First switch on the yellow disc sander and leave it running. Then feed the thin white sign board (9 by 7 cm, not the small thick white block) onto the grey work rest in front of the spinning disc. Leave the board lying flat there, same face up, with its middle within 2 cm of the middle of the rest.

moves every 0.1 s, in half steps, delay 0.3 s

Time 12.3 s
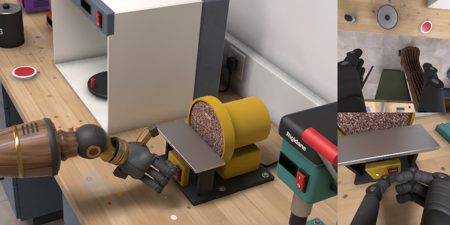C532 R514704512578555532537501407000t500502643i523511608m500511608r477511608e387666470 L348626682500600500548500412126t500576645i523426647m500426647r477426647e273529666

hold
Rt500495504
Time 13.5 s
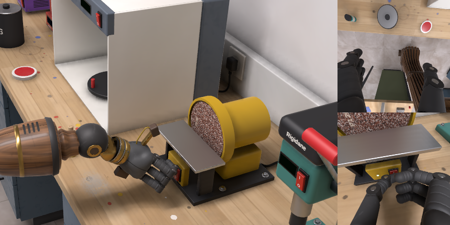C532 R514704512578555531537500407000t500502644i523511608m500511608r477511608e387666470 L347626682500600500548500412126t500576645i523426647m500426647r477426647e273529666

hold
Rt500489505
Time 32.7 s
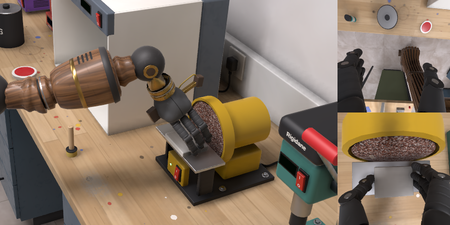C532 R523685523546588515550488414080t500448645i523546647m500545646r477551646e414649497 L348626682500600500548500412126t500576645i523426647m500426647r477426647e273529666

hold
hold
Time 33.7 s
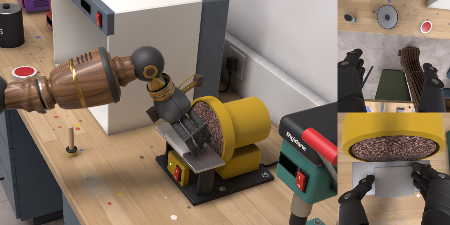C532 R523685523546587515550488414082t500447645i523548647m500547646r477554646e414649497 L348626682500600500548500412126t500576645i523426647m500426647r477426647e273529666

Rm500502500
Rt500496499
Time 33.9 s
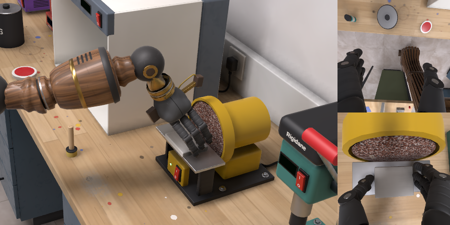C532 R523685523546587515550488414093t500443645i523554647m500554646r477558646e414649497 L348626682500600500548500412126t500576645i523426647m500426647r477426647e273529666

Rt500498499
Rm500501500
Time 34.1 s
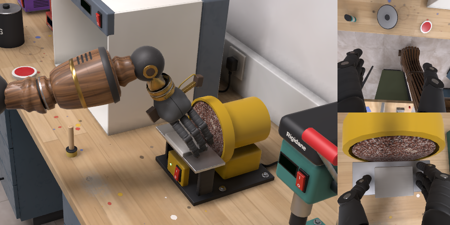C532 R523685523546587515550489414102t500438645i523557647m500557646r477558646e414649497 L348626682500600500548500412126t500576645i523426647m500426647r477426647e273529666

R496492498t500489498i500509499m500509500r500509500
R491478496t500482497i500515500m500512501r500511501
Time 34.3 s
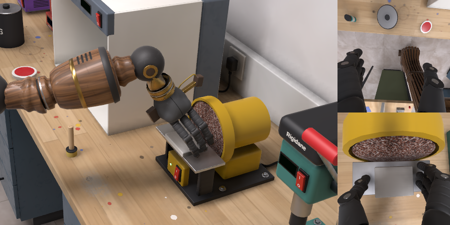C532 R523685523546587515550489414103t500437645i523557647m500558646r477558646e414649497 L348626682500600500548500412126t500576645i523426647m500426647r477426647e273529666

R479464488t500488500r500509501
R463458479t500496501i500508500m500506500r500506500
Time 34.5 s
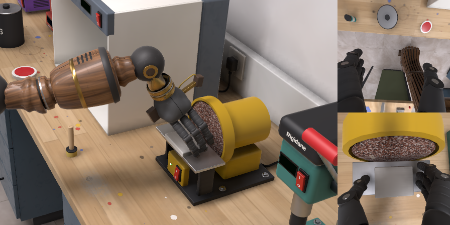C532 R523685523546587515550489414103t500437644i523557647m500558646r477558646e414649497 L348626682500600500548500412126t500576645i523426647m500426647r477426647e273529666

R447460467m500505500r500505500
R430468460
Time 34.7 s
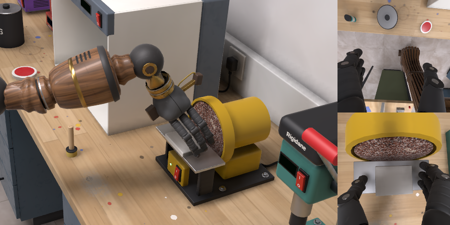C532 R522682522546588515550488414126t500425643i523569647m500568647r477568647e413650494 L348626682500600500548500412126t500576645i523426647m500426647r477426647e273529666

R425474458t500501501m500502500r500502500
R430476460
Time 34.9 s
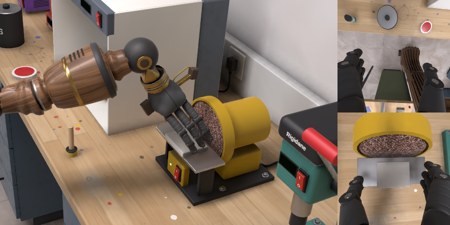C532 R517677519546587515550488414126t500423644i523573647m500571647r477571647e410652487 L348626682500600500548500412126t500576645i523426647m500426647r477426647e273529666

R443482470
R459486479
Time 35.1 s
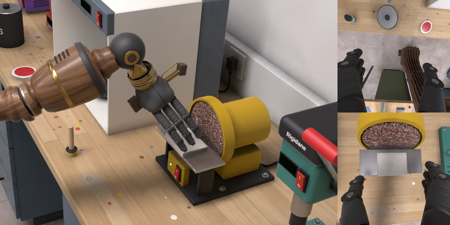C532 R509674515547587514550488414126t500424644i523574647m500574647r477574647e405653477 L348626682500600500548500412126t500576645i523426647m500426647r477426647e273529666

R476492489
hold
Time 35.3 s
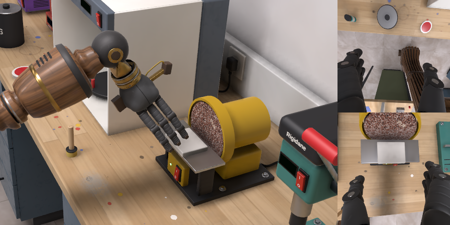C532 R502672510547587514550487414126t500424645i523574647m500574647r477574647e401652468 L348626682500600500548500412126t500576645i523426647m500426647r477426647e273529666

hold
hold
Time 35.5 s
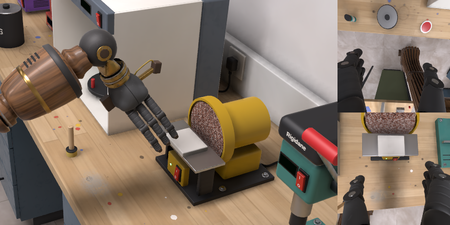C532 R498670509547587515550488414126t500424645i523574647m500574647r477574647e399651464 L348626682500600500548500412126t500576645i523426647m500426647r477426647e273529666

hold
hold
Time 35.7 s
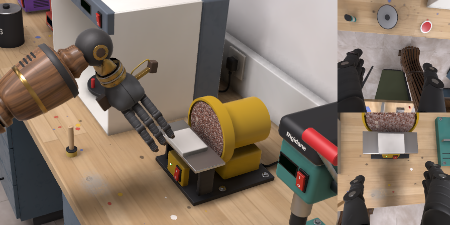C532 R497670508546587515550488414126t500424645i523574647m500574647r477574647e399651463 L348626682500600500548500412126t500576645i523426647m500426647r477426647e273529666

R498498499
hold
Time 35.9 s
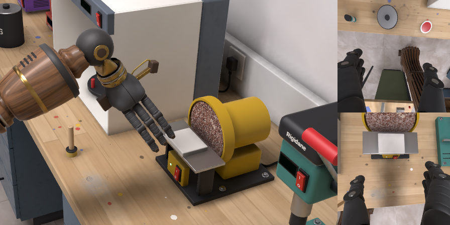C532 R497670508546587515550488414126t500424645i523574647m500574647r477574647e399651464 L348626682500600500548500412126t500576645i523426647m500426647r477426647e273529666

hold
hold
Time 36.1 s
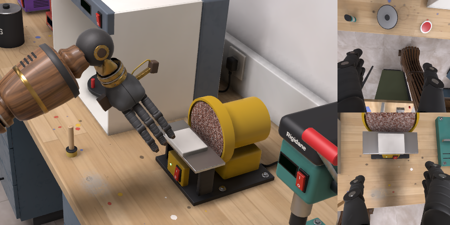C532 R497670508546587515550488414126t500424645i523574647m500574647r477574647e399651463 L348626682500600500548500412126t500576645i523426647m500426647r477426647e273529666

hold
hold
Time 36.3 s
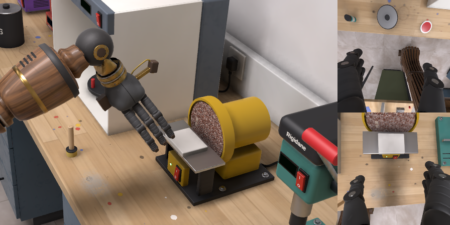C532 R497670508546587515550488414126t500424645i523574647m500574647r477574647e399651463 L348626682500600500548500412126t500576645i523426647m500426647r477426647e273529666

hold
hold
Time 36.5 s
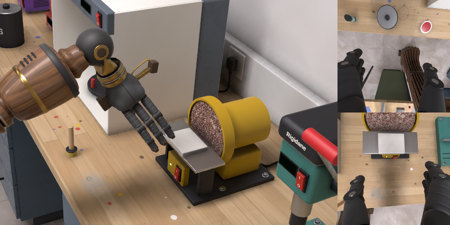C532 R497670508546588515550488414126t500424645i523574647m500574647r477574647e399651463 L348626682500600500548500412126t500576645i523426647m500426647r477426647e273529666

hold
hold
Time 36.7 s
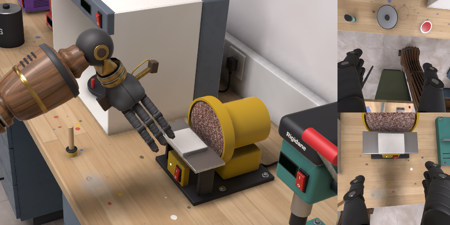C532 R497670508546588515550488414126t500424645i523574647m500574647r477574647e399651463 L348626682500600500548500412126t500576645i523426647m500426647r477426647e273529666

hold
hold
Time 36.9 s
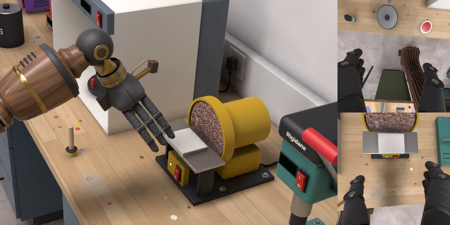C532 R497670508546588515550488414126t500424645i523574647m500574647r477574647e399651463 L348626682500600500548500412126t500576645i523426647m500426647r477426647e273529666

hold
hold
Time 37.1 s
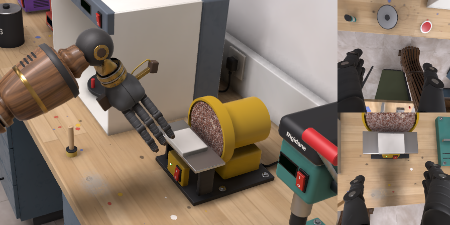C532 R497670508546588515550488414126t500424645i523574647m500574647r477574647e399651463 L348626682500600500548500412126t500576645i523426647m500426647r477426647e273529666

hold
hold
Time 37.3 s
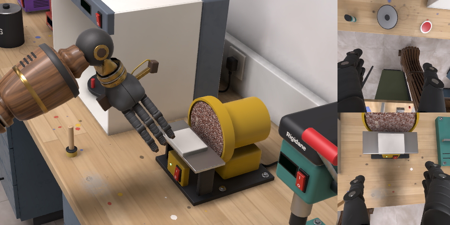C532 R497670508546588515550488414126t500424645i523574647m500574647r477574647e399651463 L348626682500600500548500412126t500576645i523426647m500426647r477426647e273529666

done
